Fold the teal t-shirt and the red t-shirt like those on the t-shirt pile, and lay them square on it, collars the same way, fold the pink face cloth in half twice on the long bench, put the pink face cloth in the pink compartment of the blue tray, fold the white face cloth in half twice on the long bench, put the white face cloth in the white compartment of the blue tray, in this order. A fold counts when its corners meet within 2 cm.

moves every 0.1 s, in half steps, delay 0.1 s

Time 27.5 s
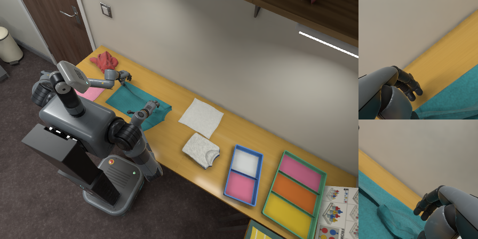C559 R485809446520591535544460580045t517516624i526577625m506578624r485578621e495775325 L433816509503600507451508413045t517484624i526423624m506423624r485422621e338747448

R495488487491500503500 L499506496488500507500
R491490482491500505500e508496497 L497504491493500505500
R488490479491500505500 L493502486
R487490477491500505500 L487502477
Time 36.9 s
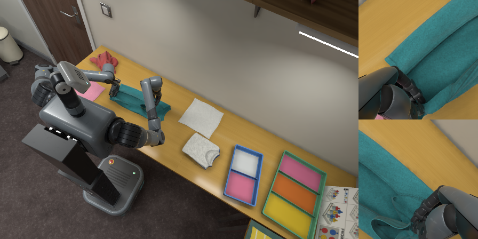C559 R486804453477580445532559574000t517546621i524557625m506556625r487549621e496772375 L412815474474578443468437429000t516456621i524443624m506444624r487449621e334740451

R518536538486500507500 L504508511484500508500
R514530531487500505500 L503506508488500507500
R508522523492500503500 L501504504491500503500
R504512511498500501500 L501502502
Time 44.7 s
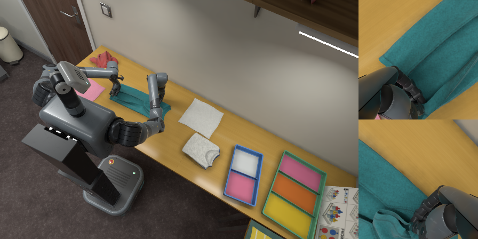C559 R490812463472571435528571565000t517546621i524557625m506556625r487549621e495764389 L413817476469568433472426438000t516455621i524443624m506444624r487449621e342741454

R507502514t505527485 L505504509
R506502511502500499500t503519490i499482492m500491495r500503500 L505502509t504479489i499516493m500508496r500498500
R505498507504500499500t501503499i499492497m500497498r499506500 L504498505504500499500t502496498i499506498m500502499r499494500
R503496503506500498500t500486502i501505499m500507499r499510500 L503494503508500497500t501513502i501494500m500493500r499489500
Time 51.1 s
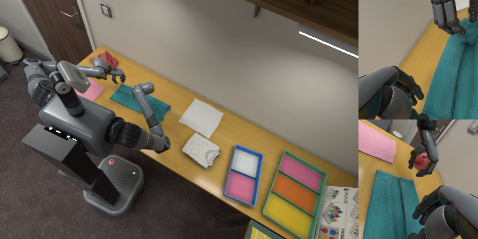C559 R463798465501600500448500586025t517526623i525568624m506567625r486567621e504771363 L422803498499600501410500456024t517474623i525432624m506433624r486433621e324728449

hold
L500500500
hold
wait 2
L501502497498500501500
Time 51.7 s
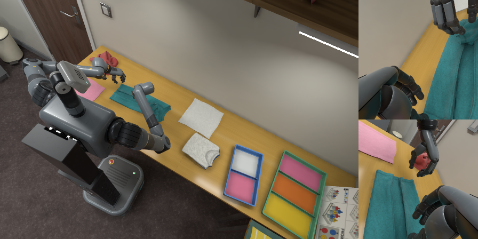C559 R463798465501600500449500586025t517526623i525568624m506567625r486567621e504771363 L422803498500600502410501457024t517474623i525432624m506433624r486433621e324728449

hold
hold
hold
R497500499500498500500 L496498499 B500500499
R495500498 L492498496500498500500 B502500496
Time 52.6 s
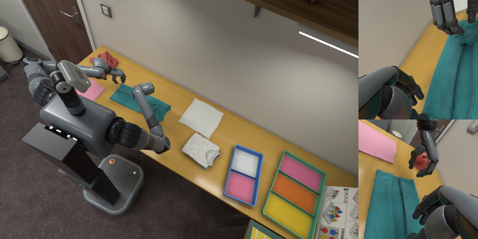C559 R464797464501600501449500586025t517526623i525568624m506567625r486567621e505772362 L423804497500600501409500457024t517474623i525432624m506433624r486433621e324728451

R472500489500494500500 L466500483500494500500 B511500480
R468500493500494500500 L460500483500494500500 B511500479
R461500493500494500500 L453502483500494500500 B512500478
R459500494500492500500 L451500484500492500500 B512500478
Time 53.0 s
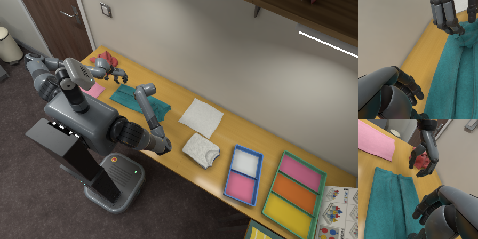C559 R466798463501600501451500587025t517526623i525568624m506567625r486567621e506772361 L427803497500600501409500459024t517474623i525432624m506433624r486433621e326725455

R462500495500492500500 L451500484500492500500 B512500479
R463500497500492500500 L453500483498492501500 B511500481
R463500497500492500500 L455500487498494501500 B509500483
R465500498500492500500 L458500490500494500500 B508500485
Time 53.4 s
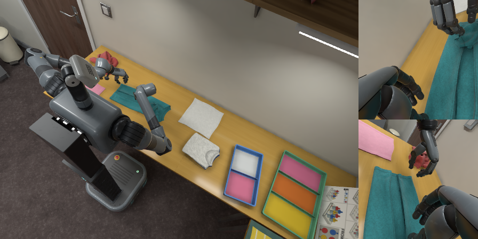C559 R467798463501600501451500587025t517526623i525568624m506567625r486567621e507773361 L427803497500600501408500460024t517474623i525432624m506433624r486433621e327719460

R470498500500494500500 L462500490500494500500 B506500488
R475498503500496500500 L468500495500494500500 B504500492
R482500504500496500500 L476500498500496500500
R487500505500496500500 L480500499500496500500
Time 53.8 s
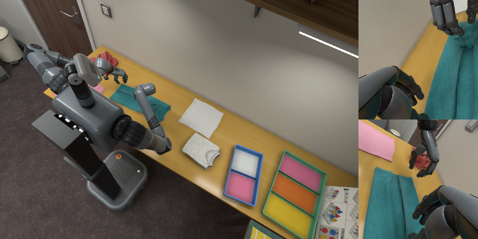C559 R465798464501600500451500587025t517526623i525568624m506567625r486567621e506774362 L426803498500600501409500459024t517474623i525432624m506433624r486433621e328714461

R489500504 L485500499500496500500
R491500503501498502500 L490500502
R496500501
L500500500
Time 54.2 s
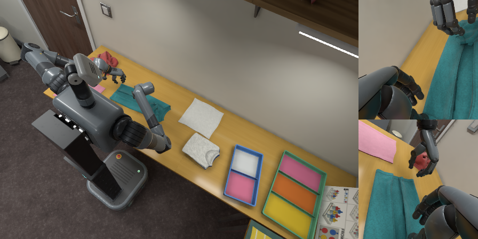C559 R463798465501600501449500586025t517526623i525568624m506567625r486567621e506774364 L423803498500600501410501457024t517474623i525432624m506433624r486433621e326712460

hold
hold
hold
R500498500 L500498500
Re502510506 Le499500498
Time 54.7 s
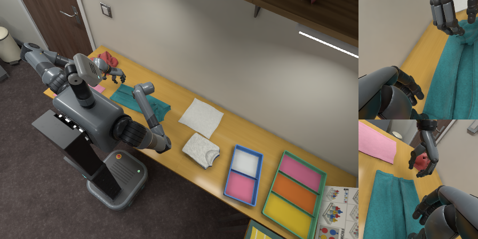C559 R463798465500600501448499586025t517526623i525568624m506567625r486567621e506774364 L422803498500600501410500457024t517474623i525432624m506433624r486433621e326712460

Re503520508 Le499502498
Re504526511 Le499504496
Re504526511 Le499504496
R500500500e503522509 L500500500e499504496
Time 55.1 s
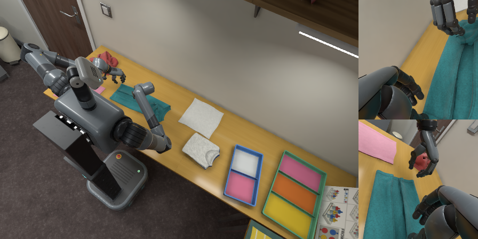C559 R463798465500600501448500586025t517526623i525568624m506567625r486567621e506777365 L422803498500600501410500457024t517474623i525432624m506433624r486433621e326713459

Re503516508 Le499504498
hold
hold
hold
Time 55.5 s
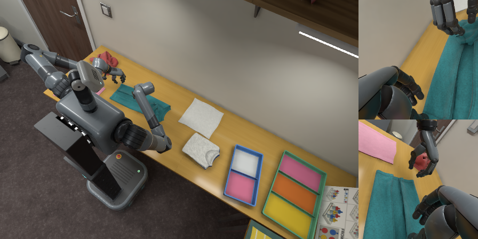C559 R463798465500600501448499586025t517526623i525568624m506567625r486567621e507781367 L422803498500600501410500457024t517474623i525432624m506433624r486433621e326713459

hold
R493502498500496500500 L500502500500504500500
R482504498500490500500r500501500 L501504502500510500500m500499500r500499500
R469506496500482500500 L503504503500518500500
R457510494500476500500t500499500i500501500m500501499r500502500 L503506503500522500500t500501500m500499500
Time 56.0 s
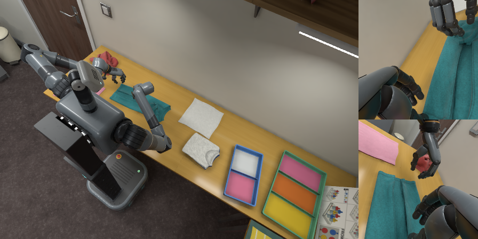C559 R461798464500600501445499584025t517526623i525568624m506567625r486567621e507780367 L423804498500600501408500460024t517474623i525432624m506433624r486432621e326713459

R448512491500472500500r500501500 L504506505500528500500m500499500
R443510491500470500500t500498500i500502500m500502500r500501500 L505506507500532500500t500502500i500499500m500499500r500499500
R442510493500470500500 L505506507500534500500
R443510495500472500500r500501500 L505506507500534500500i500498500m500499500r500499500
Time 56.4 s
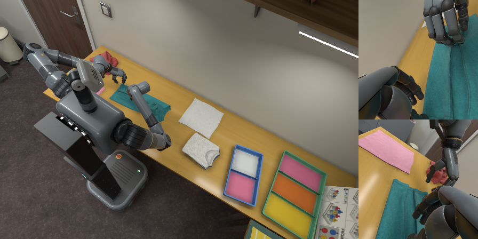C559 R450800463500600501430500571027t517525623i525569624m506568624r485569621e506780371 L423805499500600501402501479026t517475623i525432624m506432624r486432621e328713462

R444512497500474500500m500501500 L505508507500534500500
R445512501500476500500 L505508507500536500500t500501500m500499500r500499500
R448512509500480500500 L504508505500534500500
R450512516500484500500 L504506505500532500500
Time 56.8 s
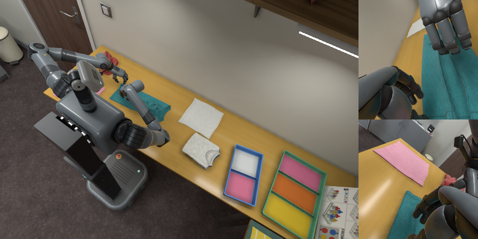C559 R438803463501600501417500556029t517524623i526570624m506570625r485570621e503779377 L424807500501600501400501505029t517476623i526430624m506431624r485431621e332716465

R454514519500490500500e485488535 L504506505501528502500
R456516520501492502500e495478538 L503508503500524500500
R455514523501492502500e499472543 L502508499500520500500
R454514525500494500500e494472547 L502510499500516500500
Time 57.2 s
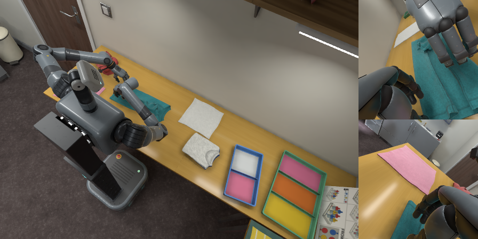C559 R428806466501600500412500548029t517524623i526570624m506570625r485570621e500776386 L425808501501600501403501526029t517476623i526430624m506430624r485430621e335721468

R453514524500494500500e483480540 L502510499500514500500
R457514522501494502500 L499508503500514500500
R462512518 L498506501500514500500
R469510514501498502500 L498506501501510502500
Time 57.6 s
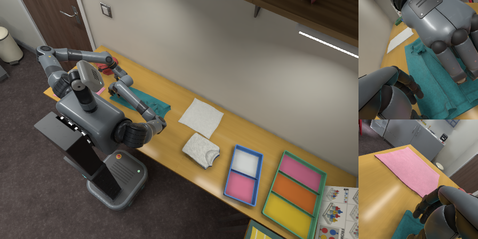C559 R418809472501600500410501544029t517524623i526570624m506570625r485570621e496771395 L425810501501600501407501537029t517476623i526430624m506430624r485430621e337724469

R478506510502498499500 L500506500501508502500
R486504507502498499500
L500502500500502500500
R498500501
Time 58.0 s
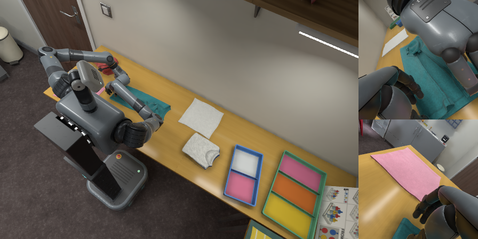C559 R413811474501600500409500542029t517524623i526570624m506570625r485570621e492770398 L425812501501600501410500543029t517476623i526430624m506430624r485430621e338726470

hold
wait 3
L500498500
hold
hold
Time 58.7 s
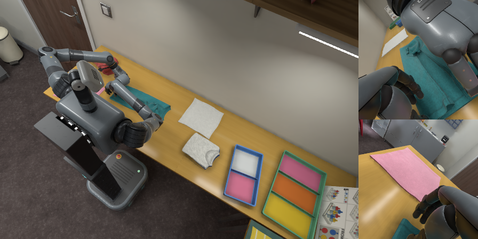C559 R413811474500600501409500542029t517524623i526570624m506570625r485570621e492770398 L425812501501600501410500543029t517476623i526430624m506430624r485430621e338726470

hold
R500504500 L502506499
R501510497 L504512501
R501518496 L506518500
R503522497 L506522498e511508507
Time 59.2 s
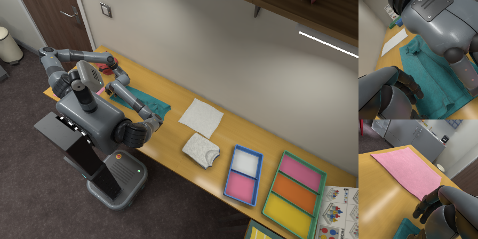C559 R413812474500600501409500542029t517524623i526570624m506570625r485570621e492770397 L426813502501600501410500543029t517476623i526430624m506430624r485430621e338726470

R504524499 L506524498
R502524499 L506520500
R500520500 L504518499
R500516500 L500514500
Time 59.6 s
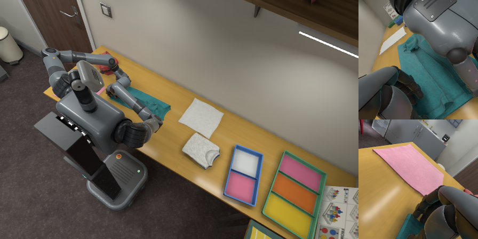C559 R413817474500600501409500542029t517524623i526570624m506570625r485570621e491772396 L427818501501600501410500543029t517476623i526430624m506430624r485430621e340729471

R500514500 L498512501
R500512500 L500512500
R500508500 L499512498
R502508499t500502500i500499500m500498500r500498500 L499510498t500498500i500501500m500502500r500502500
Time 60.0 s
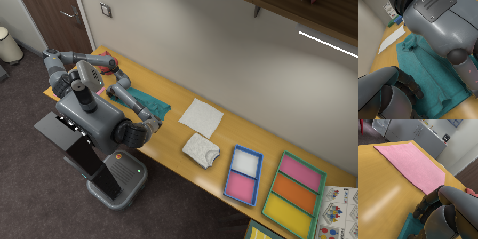C559 R413820474500600501409500542029t517524623i526569624m506570624r485570621e491772396 L427821501501600501410500543029t517476623i526430624m506431624r485430621e341730471

R503508497t500505499m500499500r500495500 L502508499t501495499m500501500r500505500
R507508495t501516496i499493499m500496499 L504508499498500501500t502482496i499508499m500504499
R509508497t503528491i499486497m500492498 L504508499t503470490i499515496m500508498
R509508497t504533486i499482494m500490497r500498500 L504506499t504467486i499518494m500510497r500502500
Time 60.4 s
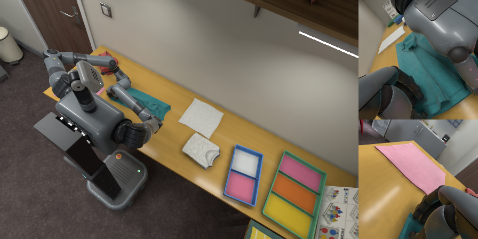C559 R414820473500600501409499542016t517534621i525565624m506567624r486566621e491772395 L427821501501600501410500543015t518466621i525435624m506434623r486434621e341731471

R511506496t503524489i499484494m500491497r500497500 L504504499t503477489i499515494m500509497r500504500
R511506496i499486495m500493498r500496500 L504504499t503482492i499514495m500509498r500504500
R509506497t503516492i499484494m500493498r500495500 L506502498i499515495r500504500
R510504498i499483494 L506502498t503481490i499516494m500509497r500503500
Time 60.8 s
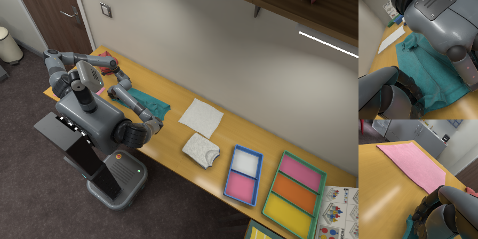C559 R415820473500600501409499542000t517549617i525561623m506560622r486562621e492773394 L428821501501600501410500543000t518454618i525439623m506439623r486438621e342732472

R512506498t504517492i499482494m500493498r500497500 L506504498t503480490i499518494m500510497r500504500
R511506496t504517491m500492498r500497500 L506504498t503479489
R509506497t504518491i498481493m500491498r500497500 L506504498i498518493r500503500
R510508498t504519490i498481492r500497500 L506504498t503477488i498519492m500510496r500503500
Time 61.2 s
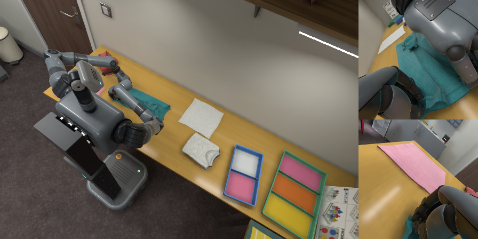C559 R416820472500600501409499542000t516550617i525559624m506559623r486558621e494773393 L429821500501600501410500543000t518455619i525440624m506441624r486442621e342732472

R512508498i498481492m500490496r500497500 L508504497m500511496
R511508496t505519490i498480492m500489496 L508504497
R509508497i498480491r500498500 Lt503476488i498520492
Rt505520489 Lt504476487m500511495r500501500
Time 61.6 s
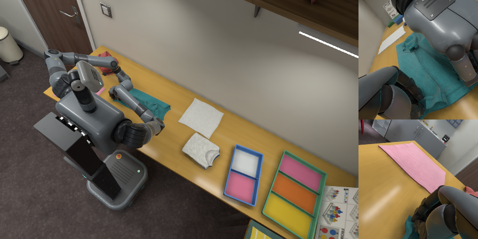C559 R417820472500600501409499542000t516550618i525558624m506559624r487555621e495773393 L430821500501600501410500543000t518455619i525440624m506441624r487445621e342732472

Ri498479491m500488495r500498500
Lt504475486i498521491m500512495r500502500
Rt505521488
Ri498479490
Rm500487494 Li498522491
Rr500499500 Lt504474486
R506508500
R506502500 L501500497i498522490m500512494r500501500
R508494499 L505492496t504473485
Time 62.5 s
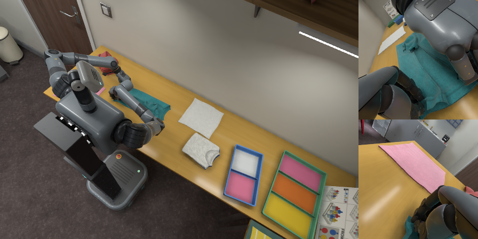C559 R418820471500600501409499542000t516550618i524558625m506558625r487552621e495773392 L430821500501600501410500543000t518455620i525441625m506442625r487447621e343732472

R509480497 L507478495
R509466497501500502500t505522487i498479490 L507464495501500502500
R509458495 L509460495m500513494
R511458494501500502500 L513460495501500502500
